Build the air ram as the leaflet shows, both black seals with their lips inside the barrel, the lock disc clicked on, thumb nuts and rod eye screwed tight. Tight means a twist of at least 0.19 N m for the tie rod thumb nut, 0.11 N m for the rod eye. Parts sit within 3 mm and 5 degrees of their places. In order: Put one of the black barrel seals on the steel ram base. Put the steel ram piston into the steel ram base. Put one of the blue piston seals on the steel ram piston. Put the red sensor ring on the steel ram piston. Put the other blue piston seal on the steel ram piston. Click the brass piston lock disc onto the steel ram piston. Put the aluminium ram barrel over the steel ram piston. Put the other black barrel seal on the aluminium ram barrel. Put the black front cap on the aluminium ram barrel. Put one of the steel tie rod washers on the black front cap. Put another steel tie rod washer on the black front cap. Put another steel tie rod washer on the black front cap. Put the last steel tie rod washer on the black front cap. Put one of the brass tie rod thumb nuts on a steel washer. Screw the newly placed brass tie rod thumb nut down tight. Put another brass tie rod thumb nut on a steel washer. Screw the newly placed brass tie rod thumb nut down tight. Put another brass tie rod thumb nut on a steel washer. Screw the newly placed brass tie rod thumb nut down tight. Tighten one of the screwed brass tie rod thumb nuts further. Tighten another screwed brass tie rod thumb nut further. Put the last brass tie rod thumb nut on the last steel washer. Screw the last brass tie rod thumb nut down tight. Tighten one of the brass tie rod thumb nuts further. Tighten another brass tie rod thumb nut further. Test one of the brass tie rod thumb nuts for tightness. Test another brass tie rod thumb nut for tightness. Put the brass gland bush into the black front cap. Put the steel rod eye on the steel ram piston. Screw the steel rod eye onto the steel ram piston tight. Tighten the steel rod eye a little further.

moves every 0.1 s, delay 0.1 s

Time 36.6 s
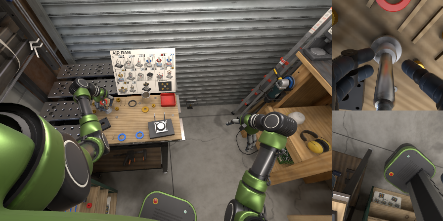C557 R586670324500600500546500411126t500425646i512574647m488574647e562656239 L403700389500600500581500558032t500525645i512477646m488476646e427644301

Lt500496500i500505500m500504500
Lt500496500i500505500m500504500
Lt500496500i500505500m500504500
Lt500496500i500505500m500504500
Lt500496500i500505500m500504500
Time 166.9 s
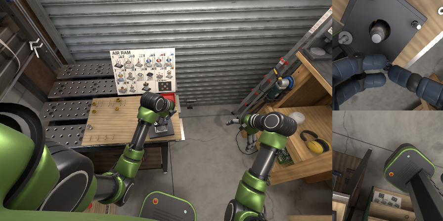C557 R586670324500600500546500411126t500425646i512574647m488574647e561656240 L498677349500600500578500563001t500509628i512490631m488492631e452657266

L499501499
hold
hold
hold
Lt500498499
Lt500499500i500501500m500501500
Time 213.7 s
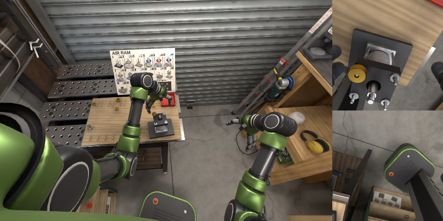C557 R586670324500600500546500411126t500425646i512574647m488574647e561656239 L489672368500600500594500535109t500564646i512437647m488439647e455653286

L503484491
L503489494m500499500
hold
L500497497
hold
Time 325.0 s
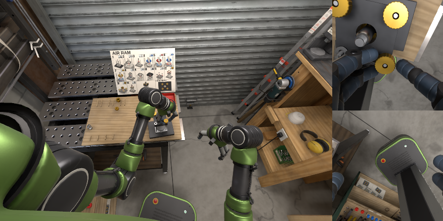C557 R549669310500600500568500427109t500436646i512562647m488563647e554658223 L499676349500600500596500526022t500520645i512480647m488482647e454656271

Lt500502501m500496500
Lm500499500
Lt500501500
L500496499
L500490499t500501500
L498481500
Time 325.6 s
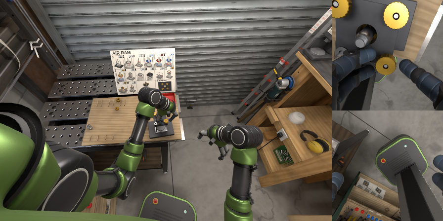C557 R549669310500600500568500427109t500436646i512562647m488563647e554658223 L499676349499600500597501525029t500523646i512478647m488477647e454656271

L495474501
L484470507
L471472514500499500500
L454481523
L441491530500499500500
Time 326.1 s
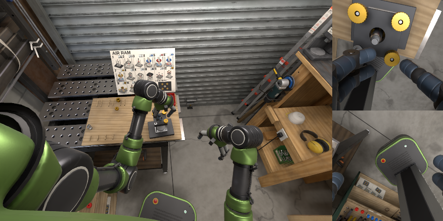C557 R549669310500600500568500427109t500436646i512562647m488563647e554658223 L494666351500600500597500526029t500524646i512478647m488477647e455655276

L432502534500499500500
L429509536
L429515536500499500500
L430520535500498501500
L431524534
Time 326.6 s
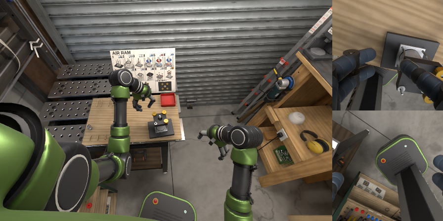C557 R549669309500600500568500427109t500436646i512562647m488563647e554658223 L467667366500600500596500527029t500524646i512478647m488477647e449653286

L432527533
L433530533501499501500
L435533533
L438536531501498501500
L444538528
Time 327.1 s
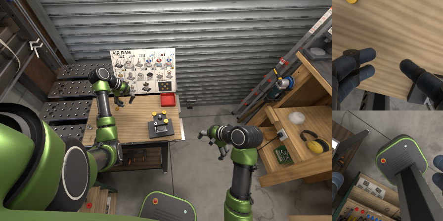C557 R549669309500600500568500427109t500436646i512562647m488563647e554658223 L438679381500600499596500529029t500524646i512478647m488477647e439649296

L454538523
L466536517
L479529510
L489522504
L496512501
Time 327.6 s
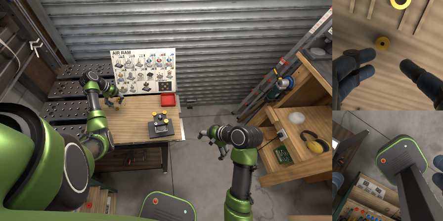C557 R549669309500600500568500427109t500436646i512562647m488563647e554658222 L418696391500600500595500530029t500524646i512478647m488477647e431642304

hold
hold
hold
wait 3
L502499499
hold
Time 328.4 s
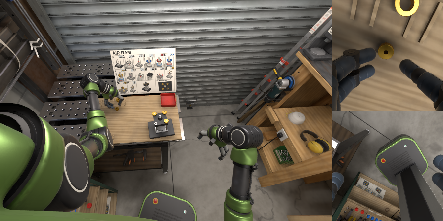C557 R549669309500600500568500427109t500436646i512562647m488563647e554658223 L417698391499600500595501530029t500524646i512478647m488477647e431642305

hold
hold
L500508498500499499500
L499516498
L499521498
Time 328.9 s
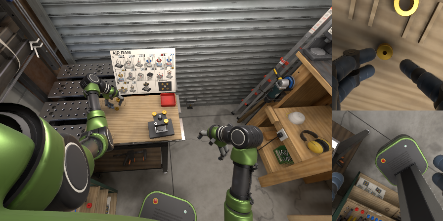C557 R549669309500600500568500427109t500436646i512562647m488563647e554658223 L418700391500600500595500531029t500524646i512478647m488477647e431642305

L500519499
L500515499
L501511499
hold
L501502499
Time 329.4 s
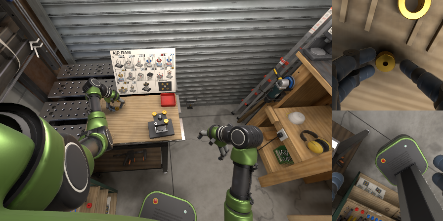C557 R549669309500600500568500427109t500436646i512562647m488563647e554658222 L417707391500600500595500531029t500524646i512478647m488477647e430642305

hold
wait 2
Lt500495500i500506500m500505500
hold
Lt500495500i500506500m500505500
Lt500495500i500507499m500505500
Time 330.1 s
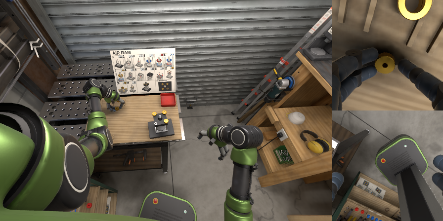C557 R549669309500600500568500427109t500436646i512562647m488563647e554658223 L417708391500600500595500531022t500520646i512481647m488480647e430642305

Lt500495500i500507499m500505500
Lt500500499i500501500m500505500
Lt500496498i500503498m500502499
Lt500493497i500506497m500504498
L500497498t500490497i500507498m500504498
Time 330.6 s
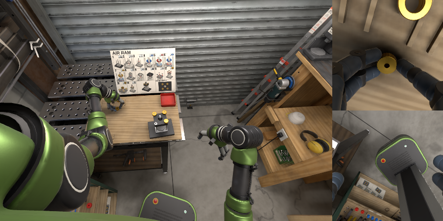C557 R549669309500600500568500427109t500436646i512562647m488563647e554658223 L417708392500600500595500531017t500519646i512484647m488485647e430642305

L500492498t500493498i500506499
L502483497i500506498
L506473495
L516463489
L528457481
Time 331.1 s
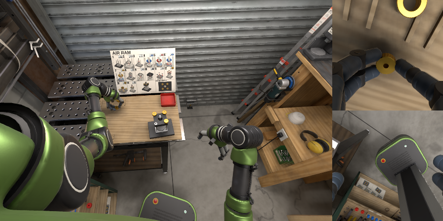C557 R549669309500600500568500427109t500436646i512562647m488563647e554658222 L418703391500600500595500531015t500517645i512484647m488484647e431643304

L540455473
L549458467t500493498i500507498m500506498
L554463463t500492497i500508497
L557467461t500491497m500507497
L558471460
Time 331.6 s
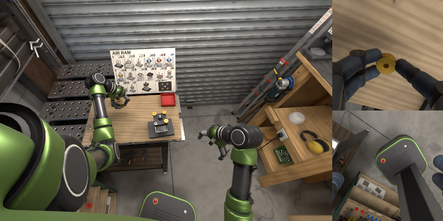C557 R549669309500600500568500427109t500436646i512562647m488563647e554658223 L434686380500600501595500531015t500517645i512484647m488484647e439650293

L559474460
L560477460m500506498
L561478459500501500500
L561481459
L560483459
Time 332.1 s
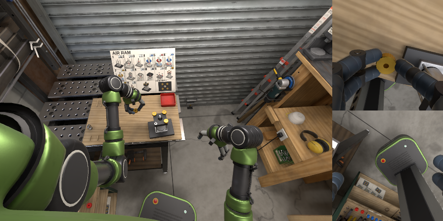C557 R549669309500600500568500427109t500436646i512562647m488563647e554658223 L459675364499600501595500531015t500517645i512485647m488485646e447655279

L555487463
L548491467499500499500
L537496474
L526501482
L515503489t500494498i500506498m500504499
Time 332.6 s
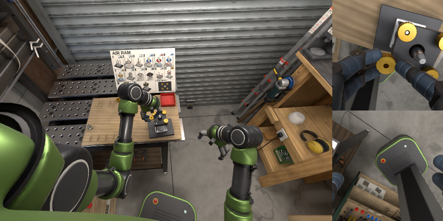C557 R549669310500600500568500427109t500436646i512562647m488563647e554658223 L481669349499600500595501530015t500517645i512485647m488485646e451657270

hold
L502501497
hold
hold
hold
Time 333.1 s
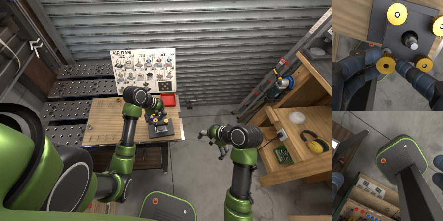C557 R549669310500600500568500427109t500436646i512562647m488563647e554658223 L485671346500600500595500530015t500517645i512484647m488484647e451657267

hold
hold
L499499499
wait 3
L500500499
L500502499
L500503499499500499500
L500504499
L500505499
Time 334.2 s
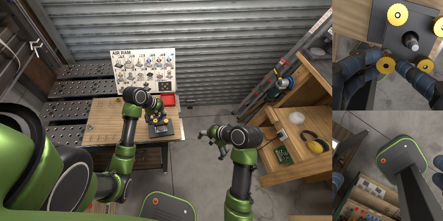C557 R549669310500600500568500427109t500436646i512562647m488563647e554658223 L485671346500600499595500530015t500517645i512484647m488484647e451657267

L500506499
L500506499
L500505499
L500505499
L500505499
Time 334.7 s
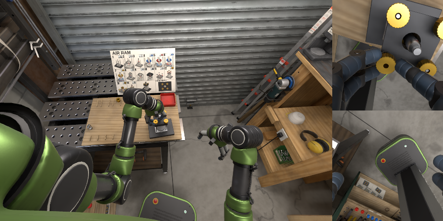C557 R549669310500600500568500427109t500436646i512562647m488563647e554658223 L485674346501600499595500531015t500517645i512484647m488484647e451657266

L500504499
L500503499
L500499499t500493498i500508498m500506498
hold
hold
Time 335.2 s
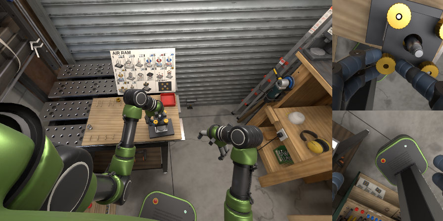C557 R549669310500600500568500427109t500436646i512562647m488563647e554658223 L485675347501600499595500530015t500517645i512484647m488484646e451657266

Li500508497
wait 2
Lt500496499i500504499m500503499
Lt500499500i500501500m500501500
Lt500501500i500499500m500499500
Lt500503500i500497500m500497500
Lt500504500i500496500m500496500
Lt500506500i500493500m500494500
Lt500504500
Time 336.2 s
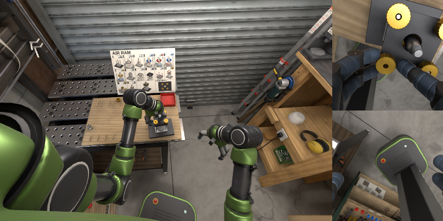C557 R549669310500600500568500427109t500436646i512562647m488563647e554658223 L485675346501600499595500530023t500521646i512481647m488481647e451657266

Li500497500
Lm500499500
hold
L500498499
L500496499
L500491499
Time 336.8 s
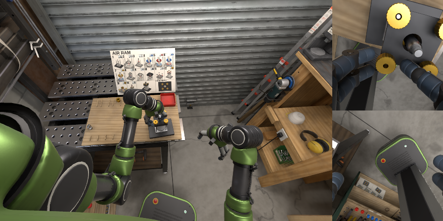C557 R549669310500600500568500427109t500436646i512562647m488563647e554658223 L485674346501600499595500531030t500524646i512477647m488477647e451657266

L500486499
L500484499
L500484499i500501499
L500487499
hold
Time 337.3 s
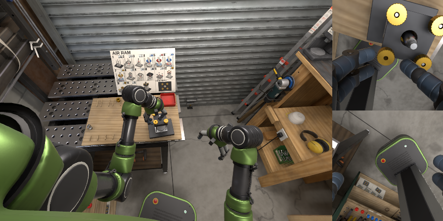C557 R549669310500600500568500427109t500436646i512562647m488563647e554658223 L485669346501600499595499530029t500524646i512477647m488477647e451657269

hold
hold
L505499500500495500500t500503500i500497500m500497500
L509499502500491500500t500511500i500488500m500489500
L509499502500492500500t500519500i500480500m500481500
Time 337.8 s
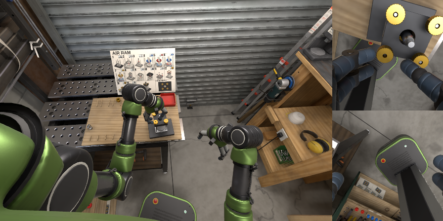C557 R549669310500600500568500427109t500436646i512562647m488563647e554658223 L486668347501600499594500533033t500526646i512476646m488475647e451657269

L505500501t500524500i500475500m500476500
Lt500526500i500473500m500474500
L501500499500498500500t500522499i500478499m500478499
L507500501500493501500t500514499i500486499m500486499
L513500503501487501500
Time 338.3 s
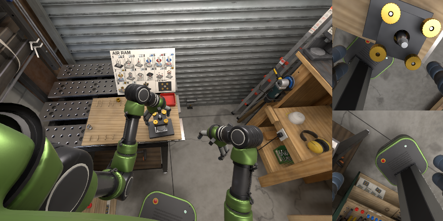C557 R549669310500600500568500427109t500436646i512562647m488563647e554658223 L488668347501600499592500539102t500560646i512441647m488441647e452657269

L516503504501486501500i500498500
L513507503501488500500
L508516502
L504522499500496500500
L507519493500499500500
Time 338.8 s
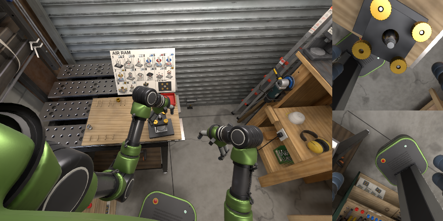C557 R549669310500600500568500427109t500436646i512562647m488563647e554658223 L493672349500600499584501554110t500564645i512437646m488437647e453657269

L513510488
L517503492
L516500500
L508500508
L498499513
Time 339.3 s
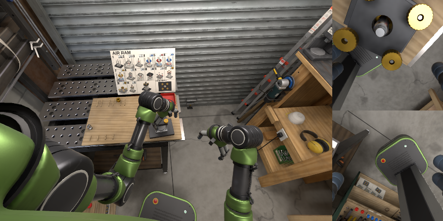C557 R549669310500600500568500427109t500436646i512562647m488563647e554658223 L498676347500600499584501554110t500564645i512437646m488437647e453657267

L492499515
L490499517
L489499518i500507502
L489499517i500510503
L490499518i500511503
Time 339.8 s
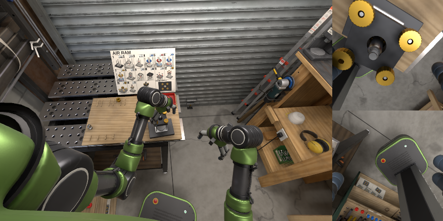C557 R549669310500600500568500427109t500436646i512562647m488563647e554658224 L496676354500600499584501555113t500564645i512432645m488435646e454656271

L492498519m500505501
L493498518i500500499m500509502
L492498512i500497499m500511503
L490499498m500511503
L490499485m500505501
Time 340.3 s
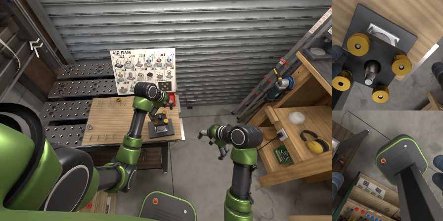C557 R549669309500600500568500427109t500436646i512562647m488563647e554658223 L491676360500600499584500554109t500564645i512438647m488439647e454656275

L497499473m500499500
L507499468
L517499467
L522500471
L522500484m500499500
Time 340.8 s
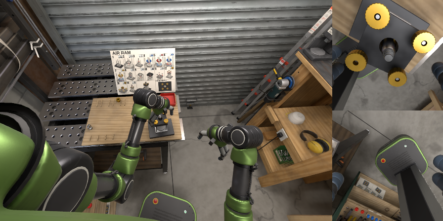C557 R549669310500600500568500427109t500436646i512562647m488563647e554658223 L494675350500600500584500554109t500564645i512437646m488438647e452657268

L518500497
L508499508
L498499512
L492499515
L490499517
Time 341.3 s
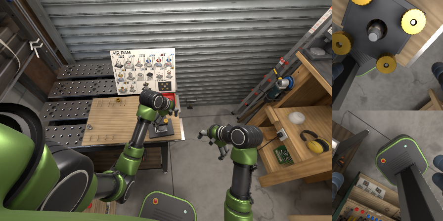C557 R549669310500600500568500427109t500436646i512562647m488563647e554658223 L498676349500600499584501555112t500564645i512432645m488437647e453657268

L489499518i500507502
L489499518i500510503
L490499518i500511503
L492499519
L493498517i500500499m500509502
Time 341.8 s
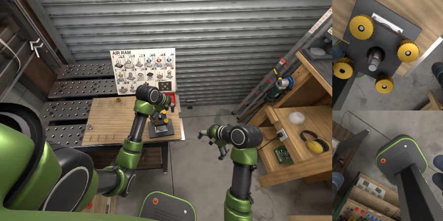C557 R549669310500600500568500427109t500436646i512562647m488563647e554658223 L494676357500600499584501555113t500564645i512439647m488429645e454656273

L492499512i500497499m500511502
L490499499m500512502
L490499485m500505501
L497499473m500499500
L505499469m500497500
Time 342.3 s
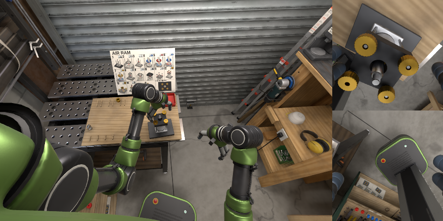C557 R549669309500600500568500427109t500436646i512562647m488563647e554658222 L490676357500600499584500554108t500564645i512438647m488440647e453656274

L508499477
hold
hold
hold
hold
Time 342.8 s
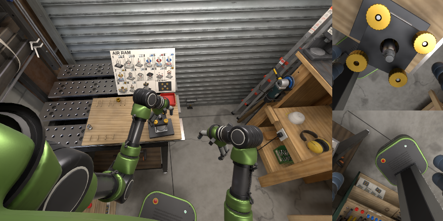C557 R549669310500600500568500427109t500436646i512562647m488563647e554658223 L492676351500600499584500554109t500564645i512437647m488438647e452657268

hold
L508499489
L516499482
L520499486
L518499497
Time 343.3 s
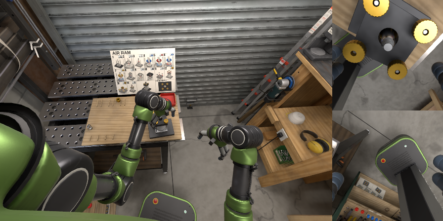C557 R549669309500600500568500427109t500436646i512562647m488563647e554658223 L495675348500600499584501554109t500564645i512437647m488438647e452657266

L508500508
L498500513
L492499516
L490499517
L490499518i500508502
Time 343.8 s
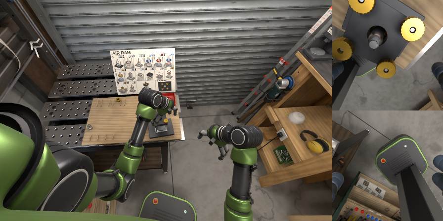C557 R549669310500600500568500427109t500436646i512562647m488563647e554658224 L497676352500600499584501555113t500564645i512430644m488438647e454657270

L489499517i500510503
L490499518i500511503m500501500
L492498519m500506501
L493498518i500499500m500509502
L492499512m500512503
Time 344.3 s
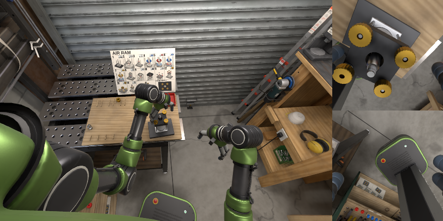C557 R549669310500600500568500427109t500436646i512562647m488563647e554658223 L493676359500600499584501555112t500564645i512441647m488430645e454656274

L490499499i500497499m500511503
L490499484m500503501
L497499473m500498500
L507499468m500497499
L517499468
